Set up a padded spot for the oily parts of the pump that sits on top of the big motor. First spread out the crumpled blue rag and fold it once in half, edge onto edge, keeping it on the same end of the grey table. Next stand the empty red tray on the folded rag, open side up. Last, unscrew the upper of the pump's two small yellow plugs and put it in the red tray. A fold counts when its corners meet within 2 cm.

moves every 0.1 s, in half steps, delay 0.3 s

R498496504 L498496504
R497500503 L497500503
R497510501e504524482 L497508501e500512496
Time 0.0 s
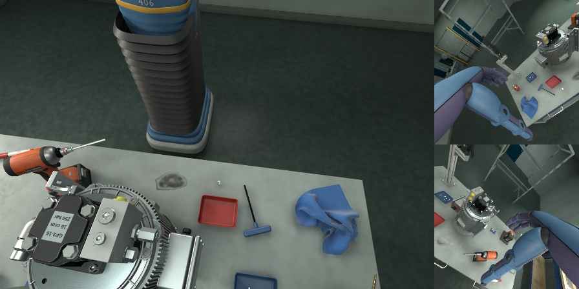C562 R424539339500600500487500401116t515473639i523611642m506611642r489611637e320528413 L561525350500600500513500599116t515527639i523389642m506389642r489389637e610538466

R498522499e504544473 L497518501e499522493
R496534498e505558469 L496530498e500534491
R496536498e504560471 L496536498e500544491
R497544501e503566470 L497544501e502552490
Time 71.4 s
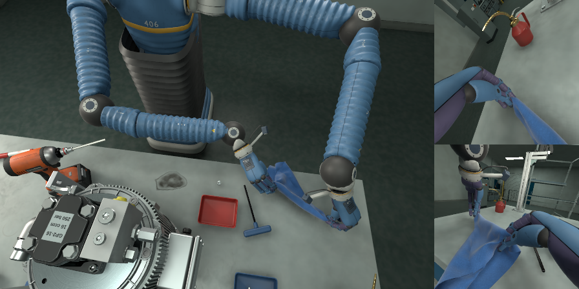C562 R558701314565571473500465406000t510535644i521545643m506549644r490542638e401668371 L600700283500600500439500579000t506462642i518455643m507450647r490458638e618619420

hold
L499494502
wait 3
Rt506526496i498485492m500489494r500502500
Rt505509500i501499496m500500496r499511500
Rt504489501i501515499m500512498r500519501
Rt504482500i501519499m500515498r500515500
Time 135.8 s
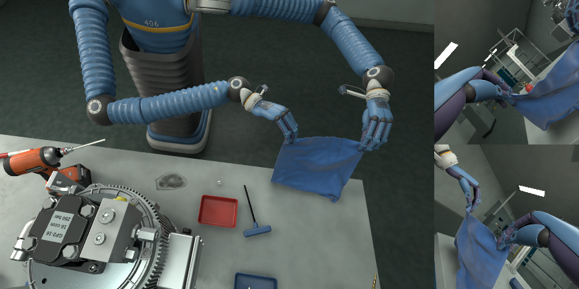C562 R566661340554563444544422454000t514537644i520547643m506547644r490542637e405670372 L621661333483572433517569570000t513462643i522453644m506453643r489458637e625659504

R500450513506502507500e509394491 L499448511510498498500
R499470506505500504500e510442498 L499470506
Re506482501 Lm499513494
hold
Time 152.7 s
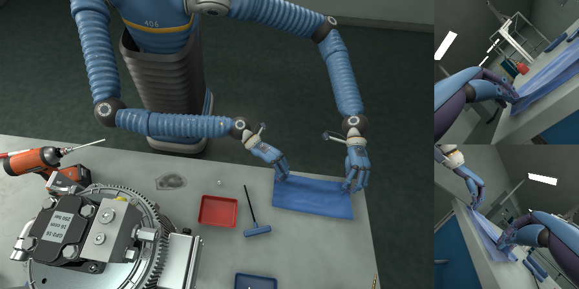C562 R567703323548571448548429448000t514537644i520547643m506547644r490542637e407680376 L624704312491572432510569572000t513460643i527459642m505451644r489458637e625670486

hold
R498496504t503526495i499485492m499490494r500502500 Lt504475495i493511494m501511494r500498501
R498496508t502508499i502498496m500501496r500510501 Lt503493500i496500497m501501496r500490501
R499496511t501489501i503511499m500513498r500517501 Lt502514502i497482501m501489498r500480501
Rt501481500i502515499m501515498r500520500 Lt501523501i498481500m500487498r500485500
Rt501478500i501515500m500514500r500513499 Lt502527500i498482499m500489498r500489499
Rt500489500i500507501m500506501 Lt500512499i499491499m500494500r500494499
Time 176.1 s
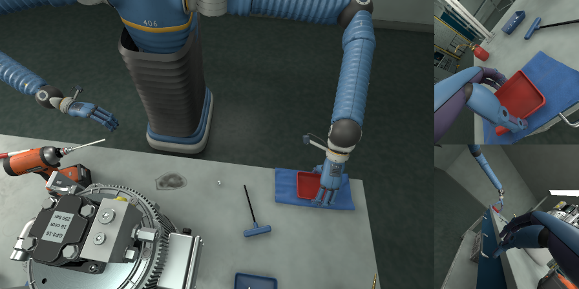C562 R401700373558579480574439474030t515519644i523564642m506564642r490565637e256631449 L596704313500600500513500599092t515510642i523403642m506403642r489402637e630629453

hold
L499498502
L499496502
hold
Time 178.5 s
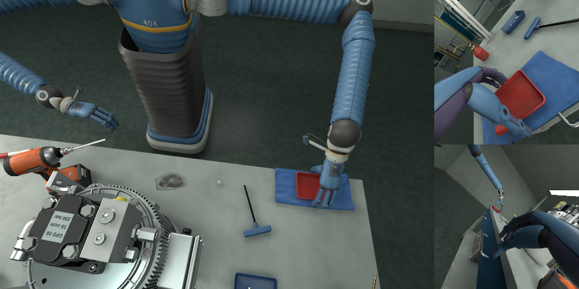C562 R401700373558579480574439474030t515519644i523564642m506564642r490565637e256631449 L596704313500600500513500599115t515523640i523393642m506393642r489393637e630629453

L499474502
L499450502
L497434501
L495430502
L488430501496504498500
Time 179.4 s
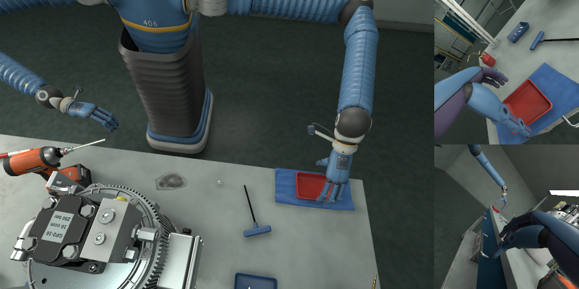C562 R401701373558579480574439474030t515519644i523564642m506564642r490565637e256631449 L594688313501600498515501599116t515524640i523393642m506393642r489393637e630628455

L442442506473524487500
L440442506473524487500
L440442506474526486500
L441442504475526488500
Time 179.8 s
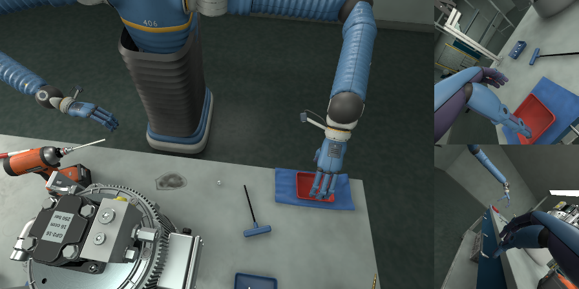C562 R401701373558579480574439474030t515519644i523564642m506564642r489565637e256631449 L585676313507598482530515594116t515524640i523393642m506393642r489393637e631628459

L441442504475524488500
L443444505473524487500
L443444505473524487500
L443444505475526488500
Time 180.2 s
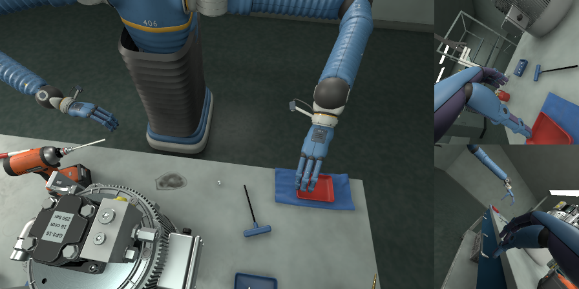C562 R401701373558579480574439474030t515519644i523564642m506564642r490565637e256631449 L572664312511592462548528583116t515524640i523393642m506393642r489393637e631628462

L443444505475526488500
L443444505473524487500
L443444505473524487500
L444444503473526487500
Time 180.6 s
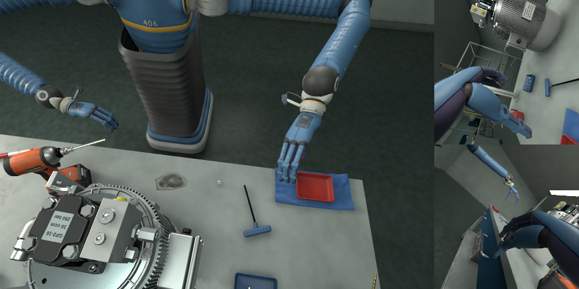C562 R401700373558579480574439474030t515519644i523564642m506564642r489565637e256631449 L560652312511581443565537566116t515524640i523393642m506393642r489393637e631627462

L444444503475526488500
L444444503475526488500
L444446503473524487500
L445446501473524487500
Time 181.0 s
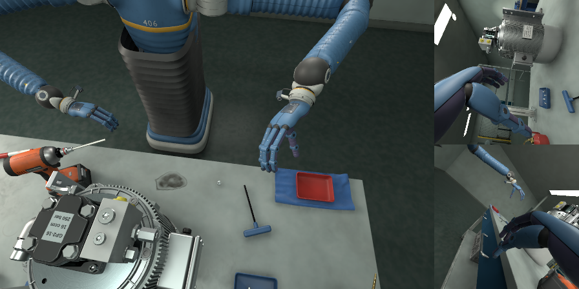C562 R401701373558579480574439474030t515519644i523564642m506564642r489565637e256631449 L550642311507569428578541548116t515524640i523393642m506393642r489393637e631627461

L443448500473526487500
L443450500473526487500
L442452497475524488500
L438452496475522486500
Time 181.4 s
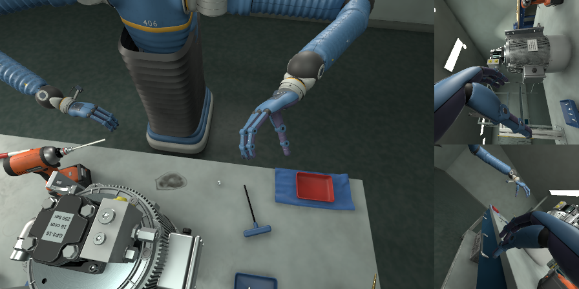C562 R401701373558579480574439474030t515519644i523564642m506564642r490565637e256631449 L536629310498552415589540522116t515524640i523393642m506393642r489393637e630626458

L434452494476518485500
Re503502495 L429452492478510481500e486484441
L423450491479504479500
L415446489478502477500
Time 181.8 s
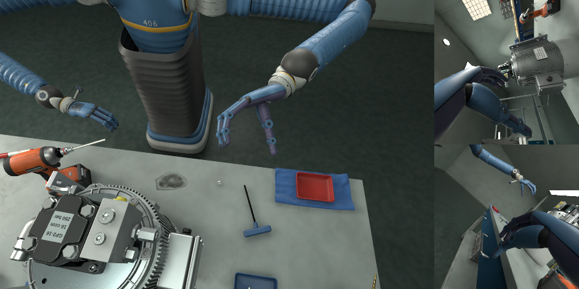C562 R401701373558579480574439474030t515519644i523564642m506564642r490565637e256631449 L523618309487536408595533499116t515524640i523393642m506393642r489393637e629626450

L413452489480502477500
L418458487481502478500
L418458487480502477500
L419460485480502477500e461476416
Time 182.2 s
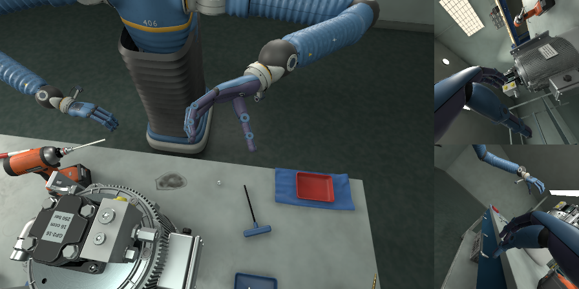C562 R401701373558579480574439474030t515519644i523564642m506564642r490565637e256631449 L507608306488524404598517492116t515524640i523393642m506393642r489393637e625622437

L419458485479502479500e457474421
L420458487481502480500e454474422
L424462487481500480500e451476425
L437466489483500484500
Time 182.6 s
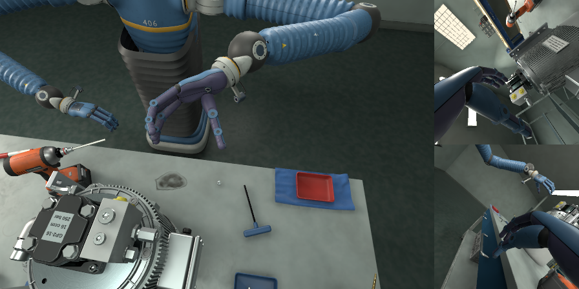C562 R401700373558579480574439474030t515519644i523564642m506564642r490565637e256631449 L490600302489512401599499489116t515524640i523393642m506393642r489393637e618617420

L454476494488502488500
L477484498
hold
hold
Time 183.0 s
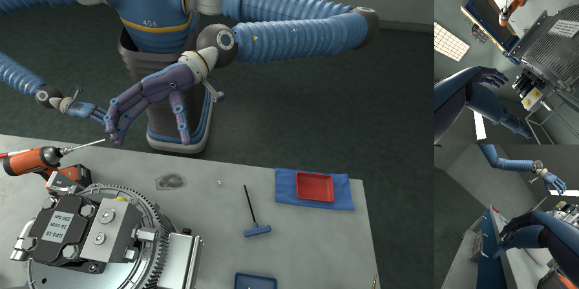C562 R401701373558579480574439474030t515519644i523564642m506564642r490565637e256631449 L476592299490501401598485490116t515524640i523393642m506393642r489393637e609612405

hold
hold
hold
L503498503
hold
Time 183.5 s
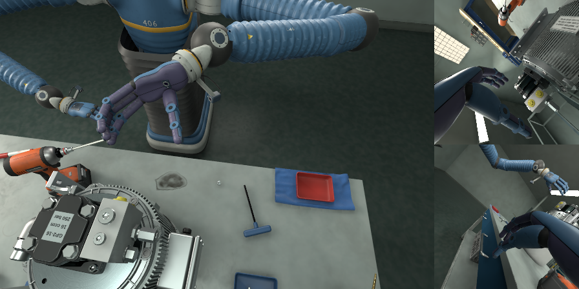C562 R400701373558579480574439474030t515519644i523564642m506564642r490565637e256631449 L474591298489499401598483489116t515524640i523393642m506393642r489393637e607611403

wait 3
Lt500501500i500499500r500510501
Lt500502499i500497500m500498500r499544492
Lt500503499i501497500m500497501r500567466
Lt500503499i501497500m500496500r502559441
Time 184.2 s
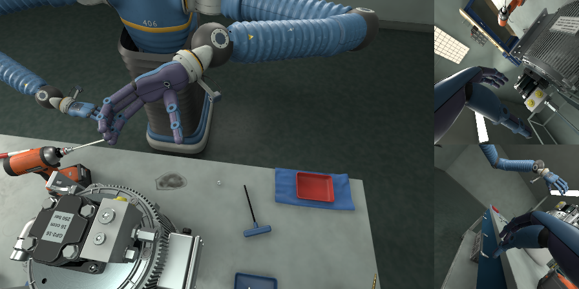C562 R401701373558579480574439474030t515519644i523564642m506564642r490565637e256631449 L474591299489499401598483489116t515524640i523393642m506393642r489393637e608611403

Lr502527448
Lm500499500r501507471
Lr501501489
hold
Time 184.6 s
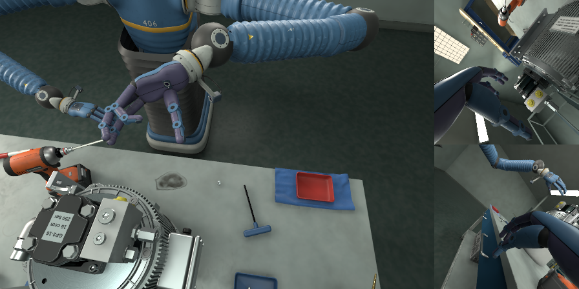C562 R401701373558579480574439474030t515519644i523564642m506564642r489565637e256631449 L474591299489499401598483489116t515527639i524390642m506390642r489462602e608611403

L498500499496500480500t500497501i500504500m500504500
L495504491491498447500t500494502i500507500m500507500
L491504487486498421500t500491503i500510500m500510500
L490500484483500402500t500489502i500510500m500510500e452412469
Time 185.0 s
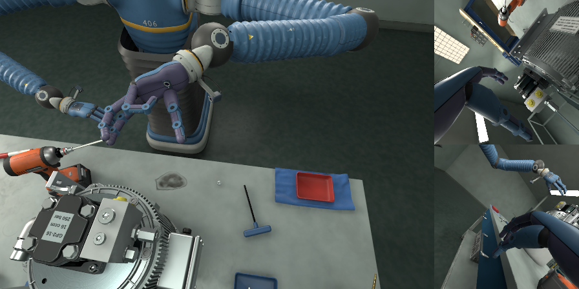C562 R401701373558579480574439474030t515519644i523564642m506564642r490565637e256631449 L474591299489499401598483489116t515527639i524389642m507389642r491469571e608611403

L495498482484500391500t500490503i500510500m500510500e445410466
L497496483484498387500t500491501i500510500m500510500e435406464
L497498483484498387500t500489500i500510500m500511500e429410463
L497494483482498386500t499489499i500511500m500511500e424412465
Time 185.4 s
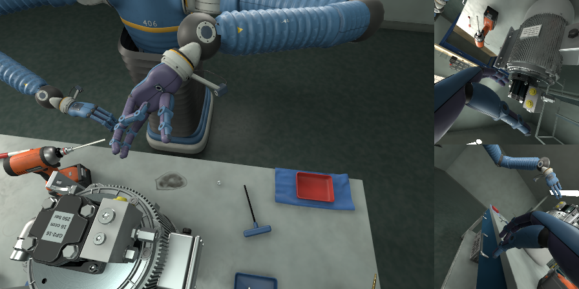C562 R401701373558579480574439474030t515519644i523564642m506564642r490565637e256631449 L473593295488495401576436494104t515518641i524400642m507400642r491469571e602598399

L498496481481498388500i500511500m500511500e420416468
L498494481481496388500t500498500i500511500m500511500e416416472
L498494481481496388500t501497498i500510500m500511500e414420476
L498496481481498388500t501495499i500510500m500510500e414426480
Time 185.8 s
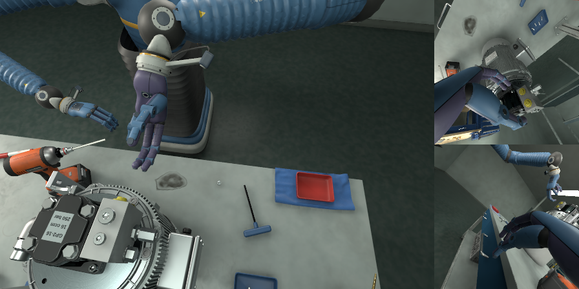C562 R401701373558579480574439474030t515519644i523564642m506564642r490565637e256631449 L472593291483494402504400505075t515504643i524413642m506414642r491469571e589579393

L498494481479498387500t500495500i500511500m500510500e414426487
L498496481479498387500t500493501i500511500m500510500e413426493
L497498483480498390500t500491501i500506500m500505500e413430497
L499496484481498397500t500489501i500505500m500505500e418436502
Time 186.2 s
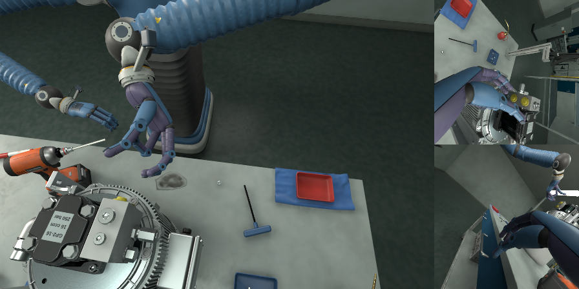C562 R400701373558579480574439474030t515519644i523564642m506564642r490565637e256631449 L471592287478497402430431518058t515500643i524427642m506428642r491469571e573562390

L499496488485500418500t500489501i500504500m500504500e430450503
L501498494491500456500t500489500
Lt500494500m500501500
L504498502t500496501i499503499m500503499r500499499
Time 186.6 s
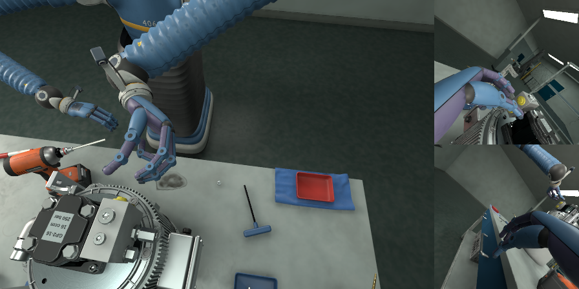C562 R400701373558579480574438474030t515519644i523564642m506564642r490565637e256631449 L470593283478501403403506522038t515490644i524437642m506437642r491469571e557547391

Lt499500500i499500500m500501500r500499500
Lt500497500i500501500m500501500
L499496493i500502500m500502500
L500496480t500496500
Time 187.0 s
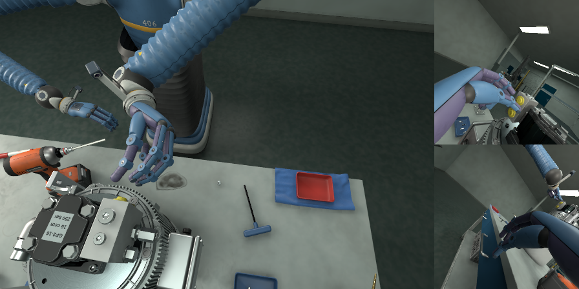C562 R400701373558579480574439474030t515519644i523564642m506564642r490565637e256631449 L470593281478502402406526522024t515480645i524441642m506441642r491469570e552543392

L501498474t500496499m500502500
L501498474
L500496485t500498500i500501500m500501500
Lt500499500i501500500m500500501
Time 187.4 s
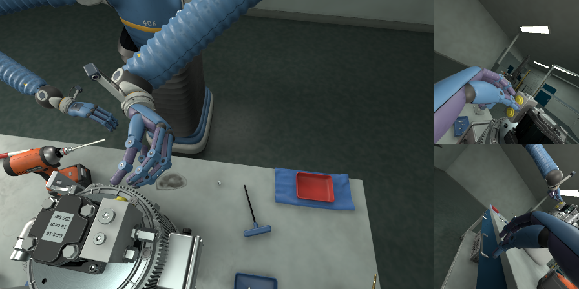C562 R400701373558579480574439474030t515519644i523564642m506564642r490565637e256631449 L470593279478502402406525522019t515477645i523444642m506443642r491468570e551544391

Lm500500501
L504498502m500499500
L504498502m500500499
hold
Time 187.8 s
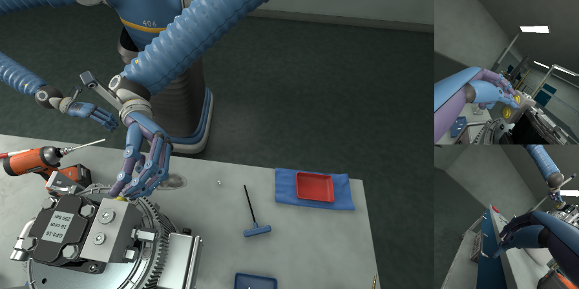C562 R400701373558579480574439474030t515519644i523564642m506564642r490565637e256631449 L469593275478502402406525522014t515474644i524445642m506444642r491468570e550544389

hold
hold
hold
L504496502
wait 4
L503498499
L503498497
hold
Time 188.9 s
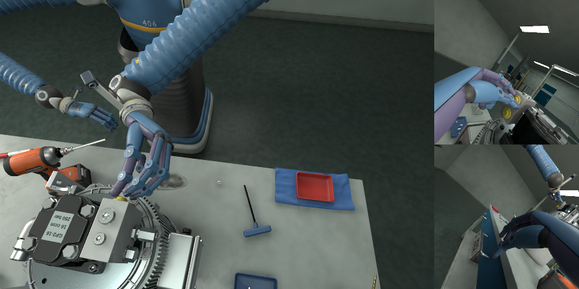C562 R400701373558579480574439474030t515519644i523564642m506564642r490565637e256631449 L469593275478502402406525522014t515473644i524444642m506444642r491468570e550544389

L503496499
L501496498
L501496498
L503496499
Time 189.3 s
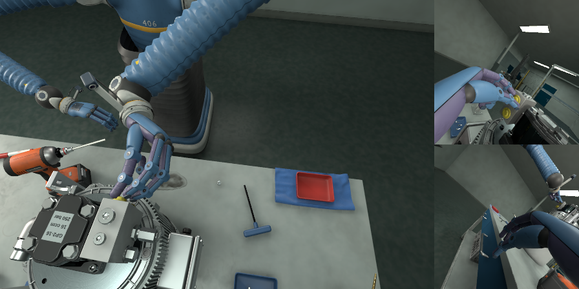C562 R400701373558579480574439474030t515519644i523564642m506564642r490565637e256631449 L470593275478502402406525522014t515473644i524444642m506444642r491468570e550545389

L503496499
L503496499
L501496498
L502498496
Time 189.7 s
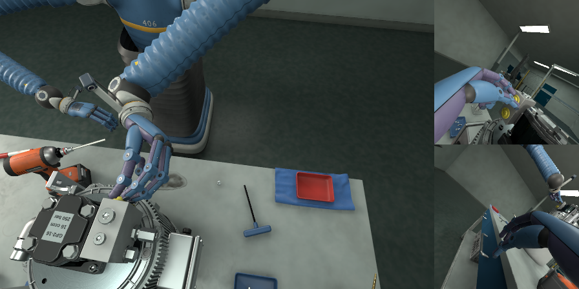C562 R400701373558579480574439474030t515519644i523564642m506564642r490565637e256631449 L469593274478502402406525522014t515473644i524444642m506444642r491468570e550545389

L504498502m500500501
L503498503
Lt499499500
L502496501m500499501
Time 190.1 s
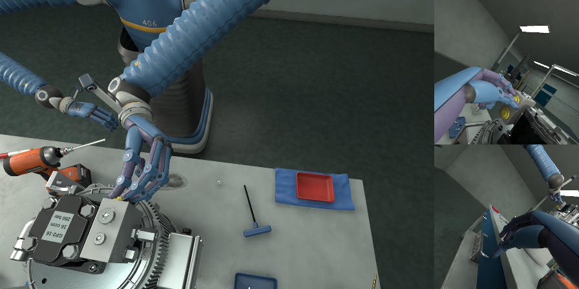C562 R400700373558579480574439474030t515519644i523564642m506564642r490565637e256631449 L469593274478502402406525522014t515473644i524444642m506444641r491468570e550545388

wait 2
Lt500499500i499501500m500501501
L503496503t500495499i499505500m500505500
hold
Lt500495500i500500499m500506500
Lt501495500i499503499m500503499
Lt501485499i498508497m499507496r500500497
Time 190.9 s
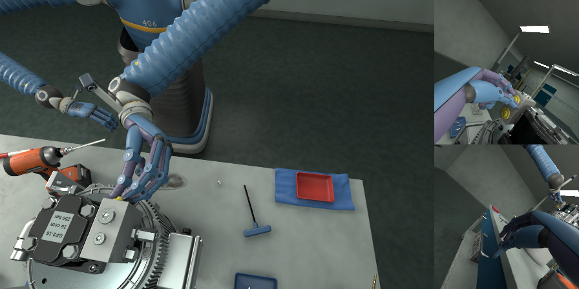C562 R400701373558579480574439474030t515519644i523564642m506564642r490565637e256631449 L469593274478502402406525522011t514471644i524445642m506446642r491468570e550545389

Lt502474497i498512496m499511493r500500496
Lt502479498i499507497m499510494
Lt502478498i499507497m500511494r500499496
Lt503477497m500512493
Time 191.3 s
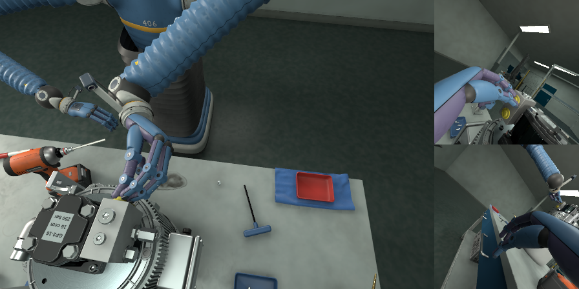C562 R400701373558579480574439474030t515519644i523564642m506564642r490565637e256631449 L469593274478502402406525522005t514468644i523450641m506447643r491468569e550545389

Lt502483499i499505498m500510495r500499496
L503496499t502490499i499502499m500508496r500499497
L502496496t501496500i499500500m500505498
L502496496500500504500t501495500m500504498r500500501
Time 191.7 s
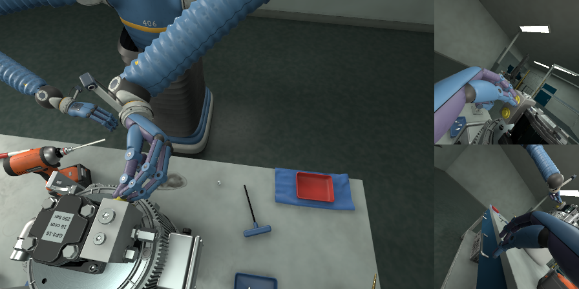C562 R400701373558579480574439474030t515519644i523564642m506564642r490565637e256631449 L469593274478502402406525522003t514467644i524450641m506447643r491467564e550545389

L502496496501500516500t501493500m500504498r500501502
L501496498505500528500t501491500i500501500m500505498
L501496498506500536500t501490499i500502499
L501496498505500537500t501489499m500506497
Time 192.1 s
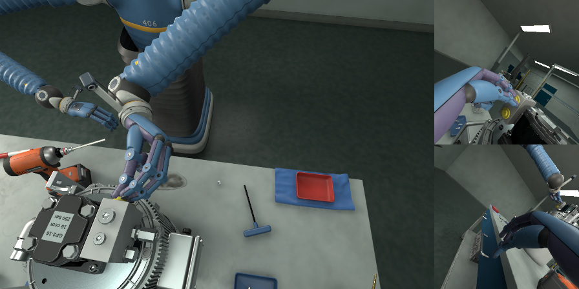C562 R400700373558579480574439474030t515519644i523564642m506564642r489565637e256631449 L469593274478502402405523522005t515469644i523450641m506448642r491467562e550545389

L502498496505500537500t502488499i499503499m499507497
L502498496507502538500t503487500i499503499
L503498499507502538500t503486499m499509496r500499499
L503500497507500538500
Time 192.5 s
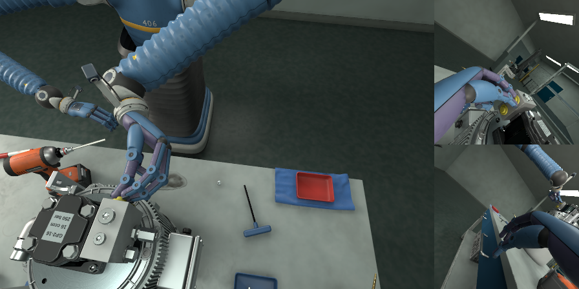C562 R400701373558579480574439474030t515519644i523564642m506564642r489565637e256631449 L469592274478500402402501522005t513468644i523450641m507447643r491467563e554550387

L502500496507500538500
L502498496507500538500
L502498496507500538500e517524492
L502498496507502538500
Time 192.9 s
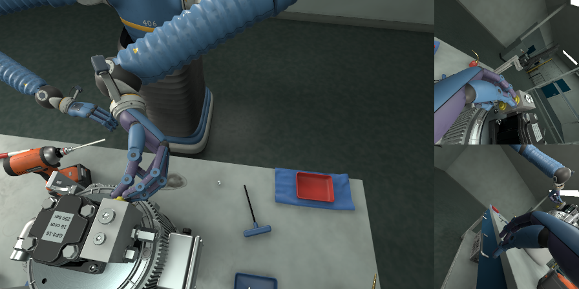C562 R400701373558579480574439474030t515519644i523564642m506564642r489565637e256631449 L469592274478498402407471521003t512467644i523450641m506447642r491466563e560555386

L502498496508502541500t504485499i499504498r500500499
L502498496506500534500t505487500i499503499m500508497
hold
hold
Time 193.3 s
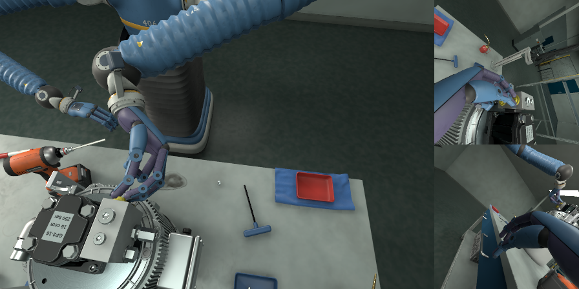C562 R400700373558579480574439474030t515519644i523564642m506564642r489565637e256631449 L469592274479497402419445520003t511467643i523450641m506448642r491466563e564560385

L503496497499500502500t505485499i499505498
hold
L503496497500500504500t505483498i498506497m500508496
L503496497502500519500
L503496497505500537500
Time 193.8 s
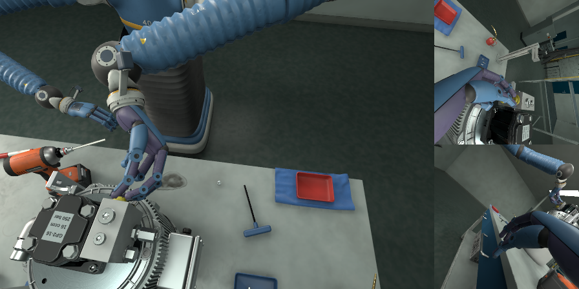C562 R400701373558579480574438474030t515519644i523564642m506564642r490565637e256631449 L469593274479497402425436518002t511466644i524449641m506448642r491466562e567563385

L503496497508500554500t505485499m500507496r500499499e526534496
L503496497511500567500t505492500i499503499m500505497
L502496496514500584500t505497500i500501500m500503498r500500501
L502496496515500597500i500501500m500502499r500501503e553572500
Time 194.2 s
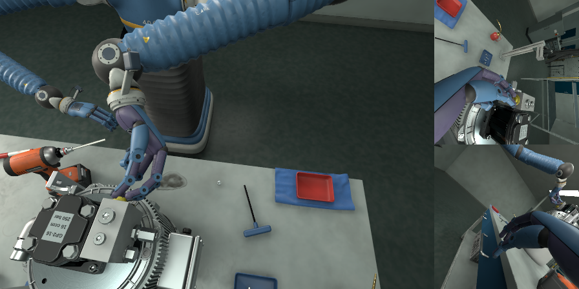C562 R400700373558579480574439474030t515519644i523564642m506564642r489565637e256631449 L469593274480496402435426517001t510465643i523450641m506448642r491466562e569566384

L504496495517500607500
L504496495517502611500e559584510
L506498496518502614500i499501500r500501502
L506498496518502614500e553592513
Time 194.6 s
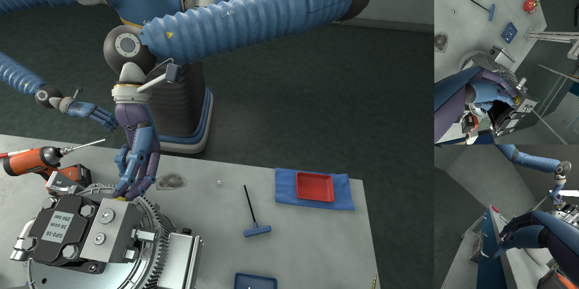C562 R400700373558579480574439474030t515519644i523564642m506564642r490565637e256631449 L469593274483494402486401508000t510465643i524450641m507450641r491466562e578577385

L505498494518502614500t505493500i499504499m499505499
L504498495518502609500t505495501i500503500m499504500
L504500495516502595500t505494500i500503500
L505500494512500580500t505493500m500503499e514588498
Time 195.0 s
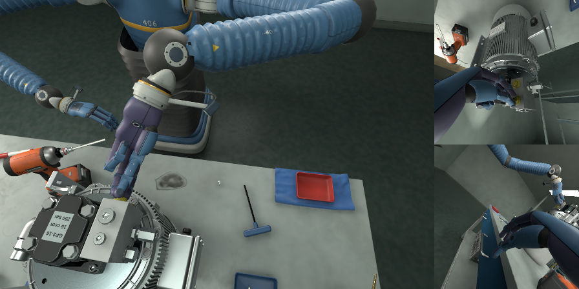C562 R400700373558579480574439474030t515519644i523564642m506564642r490565637e256631449 L469592275488496401562422496000t510464643i523450641m507450641r491467565e590594388

L505502494510500573500e510580498
L503502495510500569500t505492500i499504498m500505498r500500499e500582491
L503502495508500563500t505491499i498505498m500505497r500500498e491596485
L503502495509500561500t505490499m500506497r500499498e482608481
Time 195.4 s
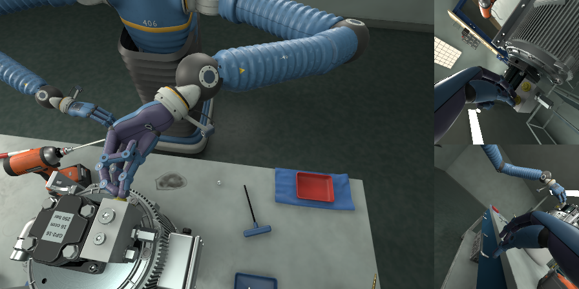C562 R400700373558579480574439474030t515519644i523564642m506564642r490565637e256631449 L469592275490500400598481490000t510463643i524450642m506451642r491467565e597613389

L503500495509500561500t505489499e477616483
L503500495509500561500t505489500i499505498r500499499e465624480
L503502495509500561500t504488499i499506497m499507496r500500499e455630479
L501504494508498563500t504487499m499508496e447630480
